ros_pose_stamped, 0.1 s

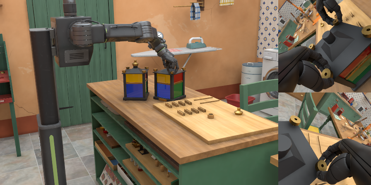R 621 25 193, 1 -1 -100, 79 -61 1, 17, tips 10 24 104, 20 54 105, 5 53 104, -9 36 47, -18 35 43. L 670 195 193, -1 0 -100, -38 92 1, 17, tips 13 -24 104, 20 -52 105, 6 -54 105, -8 -36 47, -18 -35 43. Base. Camera -190 -1626 572, 33 91 -26, 94 -35 -3
right_pose: {position: {x: 0.6205, y: 0.0245, z: 0.1929}, orientation: {x: 0.897, y: 0.441, z: 0.001, w: 0.004}}
right_gripper: {position: 0.0167}
right_thumb: {thumb_x: 0.0104, thumb_y: 0.0242, thumb_z: 0.1042}
right_index: {index_x: 0.0196, index_y: 0.0544, index_z: 0.1051}
right_middle: {middle_x: 0.0052, middle_y: 0.0526, middle_z: 0.1041}
right_ring: {ring_x: -0.0087, ring_y: 0.0358, ring_z: 0.0470}
right_little: {little_x: -0.0181, little_y: 0.0350, little_z: 0.0427}
left_pose: {position: {x: 0.6702, y: 0.1948, z: 0.1929}, orientation: {x: 0.194, y: -0.981, z: -0.003, w: 0.002}}
left_gripper: {position: 0.0172}
left_thumb: {thumb_x: 0.0128, thumb_y: -0.0235, thumb_z: 0.1045}
left_index: {index_x: 0.0202, index_y: -0.0523, index_z: 0.1047}
left_middle: {middle_x: 0.0058, middle_y: -0.0543, middle_z: 0.1046}
left_ring: {ring_x: -0.0084, ring_y: -0.0357, ring_z: 0.0473}
left_little: {little_x: -0.0183, little_y: -0.0349, little_z: 0.0430}
base: {forward: 0.0000, left: 0.0000, turn_left: 0.000}

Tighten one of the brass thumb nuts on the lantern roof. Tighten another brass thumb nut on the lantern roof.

right_pose: {position: {x: 0.6219, y: 0.0279, z: 0.1919}, orientation: {x: 0.880, y: 0.474, z: 0.001, w: 0.003}}
right_gripper: {position: 0.0178}
right_thumb: {thumb_x: 0.0105, thumb_y: 0.0235, thumb_z: 0.1041}
right_index: {index_x: 0.0197, index_y: 0.0555, index_z: 0.1051}
right_middle: {middle_x: 0.0052, middle_y: 0.0537, middle_z: 0.1041}
right_ring: {ring_x: -0.0087, ring_y: 0.0347, ring_z: 0.0475}
right_little: {little_x: -0.0177, little_y: 0.0345, little_z: 0.0430}
left_pose: {position: {x: 0.6733, y: 0.1963, z: 0.1917}, orientation: {x: 0.230, y: -0.973, z: -0.001, w: 0.002}}
left_gripper: {position: 0.0185}
left_thumb: {thumb_x: 0.0129, thumb_y: -0.0225, thumb_z: 0.1045}
left_index: {index_x: 0.0199, index_y: -0.0533, index_z: 0.1047}
left_middle: {middle_x: 0.0058, middle_y: -0.0553, middle_z: 0.1046}
left_ring: {ring_x: -0.0083, ring_y: -0.0347, ring_z: 0.0473}
left_little: {little_x: -0.0178, little_y: -0.0342, little_z: 0.0428}
base: {forward: -0.0001, left: -0.0001, turn_left: 0.000}
